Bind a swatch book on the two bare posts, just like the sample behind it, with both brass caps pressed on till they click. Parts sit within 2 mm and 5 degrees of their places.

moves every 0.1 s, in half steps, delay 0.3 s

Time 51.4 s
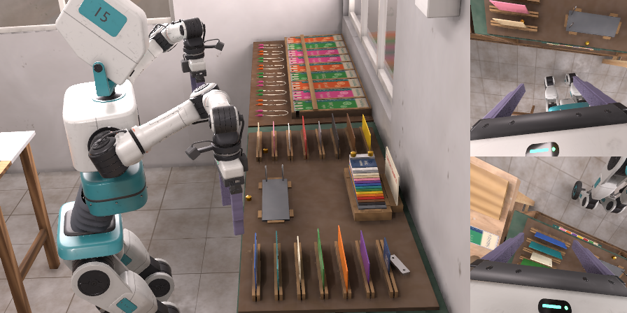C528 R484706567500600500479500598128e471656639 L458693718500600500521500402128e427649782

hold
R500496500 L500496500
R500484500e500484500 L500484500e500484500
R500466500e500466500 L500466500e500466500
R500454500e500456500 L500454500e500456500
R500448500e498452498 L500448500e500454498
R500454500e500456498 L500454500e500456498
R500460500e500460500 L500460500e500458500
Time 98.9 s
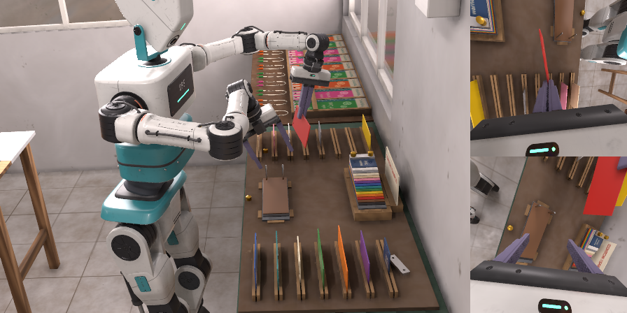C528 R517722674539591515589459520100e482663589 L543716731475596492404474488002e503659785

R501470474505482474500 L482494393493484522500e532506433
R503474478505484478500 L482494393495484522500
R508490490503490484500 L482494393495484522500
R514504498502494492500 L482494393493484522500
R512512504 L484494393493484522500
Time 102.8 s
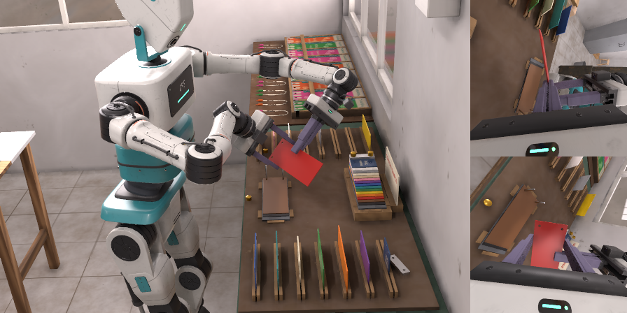C528 R524716667562571535562429535079e470668570 L531712661438571466438429465002e520666738

hold
L514484506
R500502500500502502500 L527470517
R498506504498506508500 L529468527498504496500
R496514508496508514500 L521474539498508492500
R494522512495514520500 L508490554499514484500
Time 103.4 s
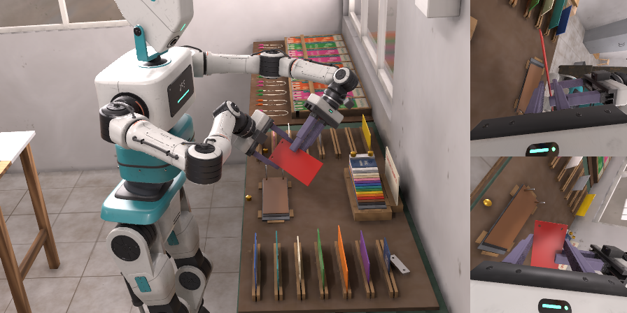C528 R524716667562571535561429535079e470668570 L532711661438571466439429465022e520666737

R492528514495518526500 L496504568499520478500
R489528518493520528500 L491512576497524474500
R489528518493520528500 L489512578497524474500e485492582
R489530518493520530500 L489512578497524474500e481490579
R487530516493520530500 L489510578497526474500e477492575
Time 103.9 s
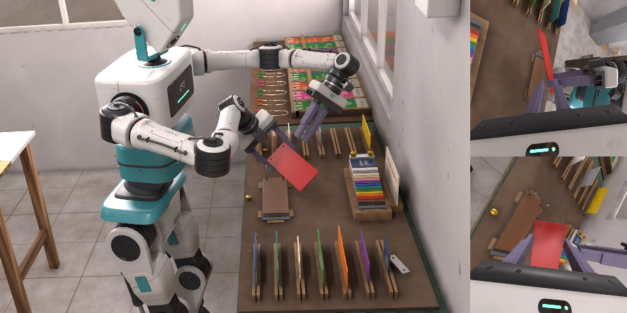C528 R523721670553581526575441529079e476667578 L536706674444577471427437473022e520662745

R487528516493520528500 L491510578499526474500e474494571
R489528518493520528500 L491510578499524474500e467494573
R487528518493520530500 L491510578497524474500
R487528518493520530500 L491510578497526474500
R489524518493518526500 L491510576499526474500
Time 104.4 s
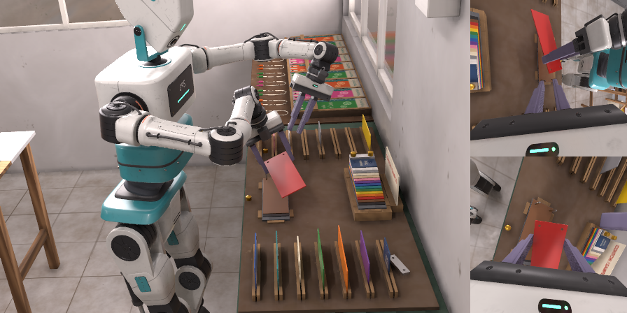C528 R520729674531594511593467516079e483668593 L533709696460590480409459494022e514660768

R489520516495516522500 L491510574499524474540
R492516512495512516500 L491508576497524474540
R494510508498508512500 L491508576497524476540
R496506504500504506500 L491508576499524474540
R500502500500502502500 L491508574499524474540
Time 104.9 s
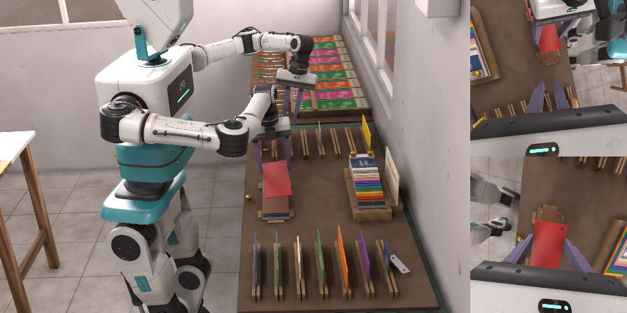C528 R516737679506600502600494499079e486670608 L531712717481597485403484518022e500660788

L492506570497524476540
L494506562497520478539
L495506542498514486500
L497502522500508492500
L500500510
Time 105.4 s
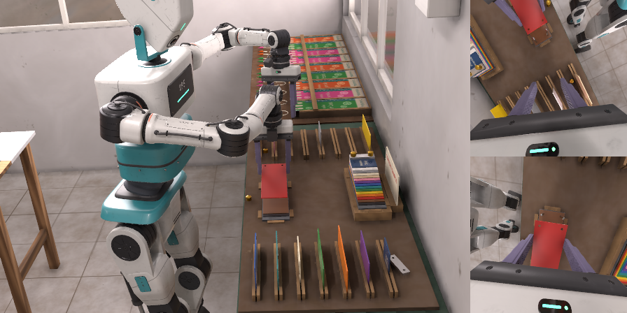C528 R515738680500600500600500495079e487672611 L528714738503599484409509540062e478659805

hold
hold
hold
hold
hold
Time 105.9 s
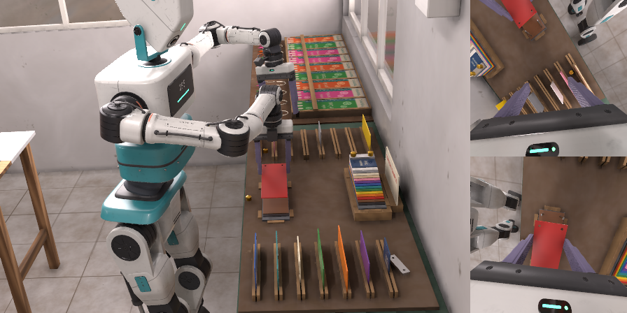C528 R516738680500600500600500495079e487671611 L527715745510598483413517546100e468658809

R500500510
R501502518
R503504526
R503504526
R501504520500498500500
R502506510
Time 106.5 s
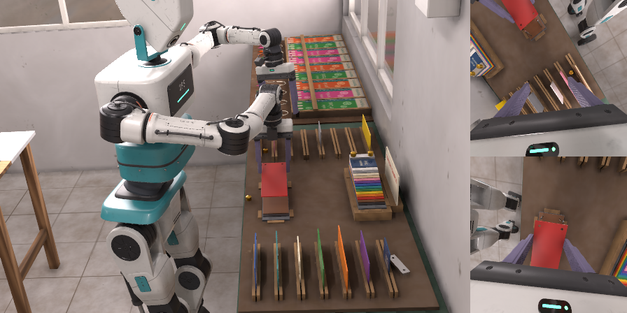C528 R516739683500600500600500495079e487671613 L527715745510598483413516546100e468658809

R500510504
R500512500
R500510500
R500506500
R500504500
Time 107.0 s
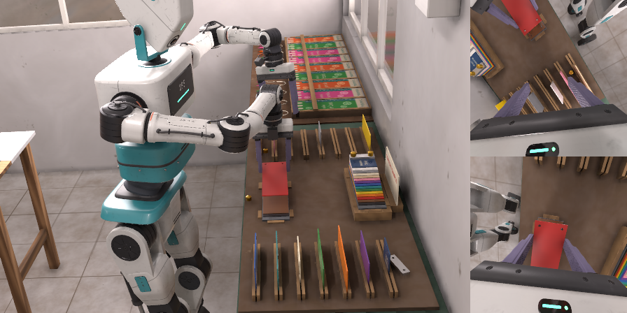C528 R516741687500600500600500496079e487672617 L527715744510598483413516546100e468658809

hold
hold
hold
R500514500
R500532500
R500546500
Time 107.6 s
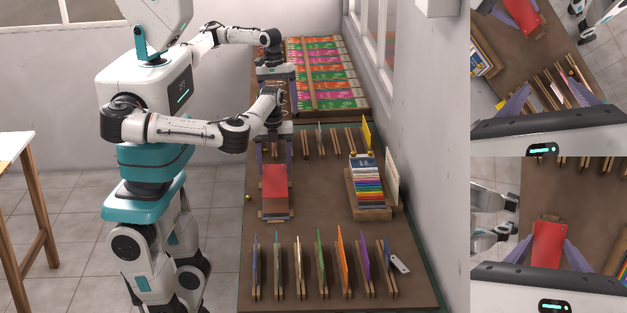C528 R516742687500600500600500496079e487673617 L527715745510598483413516546100e468658809

R500548500
R500536500
R500520500500500498521
hold
hold
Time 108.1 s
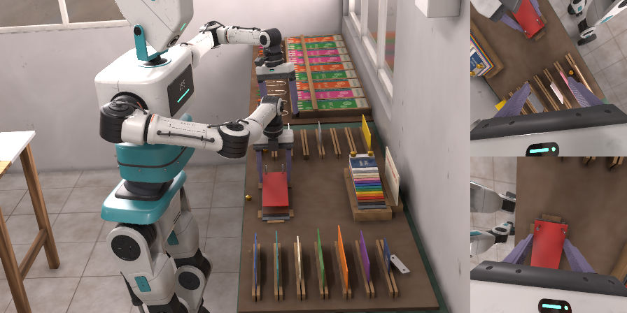C528 R516751687500600500600500495079e486677618 L527715745510598483413516546100e468658809

hold
hold
hold
hold
hold
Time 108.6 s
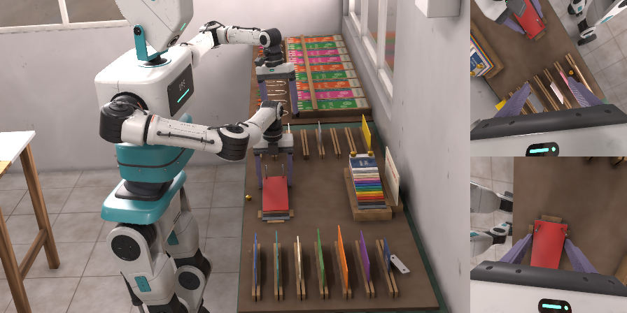C528 R516754687501600500600500496098e486679618 L527715745510598483413516546100e468658809

R500482500
R500460498
R502436496
R504422486498500502500
R511434462496500502500
R520456437496500502500
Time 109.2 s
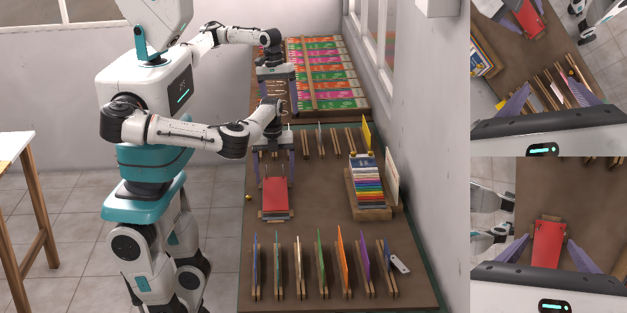C528 R516749687501600500600499496100e486676618 L527715745510598483413516546100e468658809

R527476415494500502500
R531488403492500500500
R533492401492500500500
R533490399492500502500
R534490397492502502500
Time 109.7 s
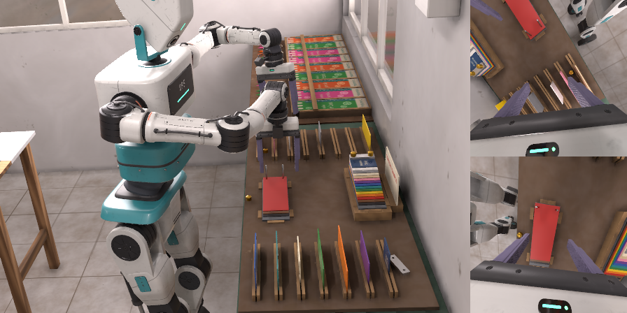C528 R521734673500600497600500496100e487668608 L527715744510598483413516546100e468658809

R531492399492502500500
R531492399492500500500
R533490399492500500500
R533490399492500502500
R533492399492500502500
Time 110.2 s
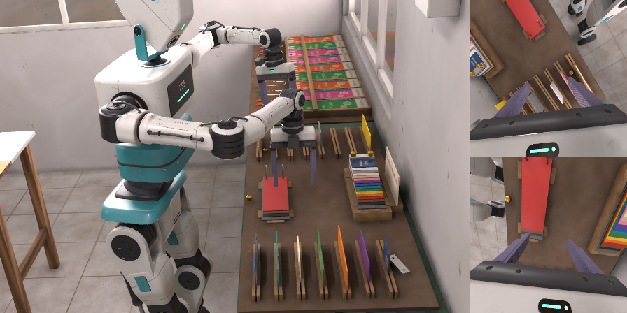C528 R530732645500600490600500495100e483664593 L527715745510598483413516546100e468658809

R533492399494500500500
R533490399492500500460
R533490399492500500460
R533490401492500500460
R533490399492502500460
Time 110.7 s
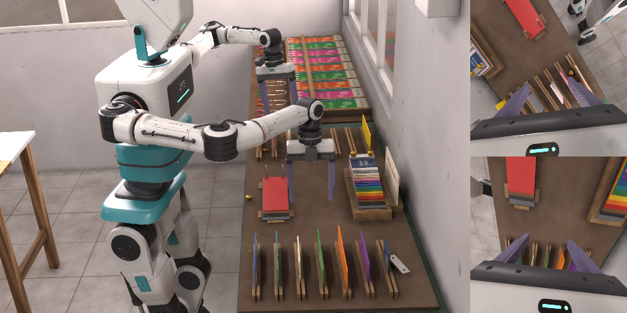C528 R540729617499599484600500495100e480661584 L527715745510598483413516546100e468658809

R531490401492502498460
R529496409492500498462
R527502423494500500500
R518512451496500500500
R509520478
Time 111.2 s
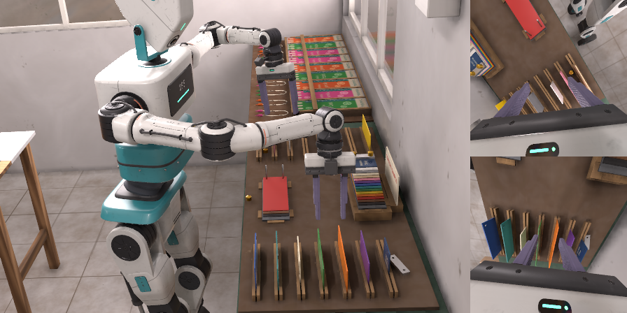C528 R549727589498597477600500494044e478659582 L527715745510598483413516546100e468658809

R504516492
R502508498
hold
hold
hold
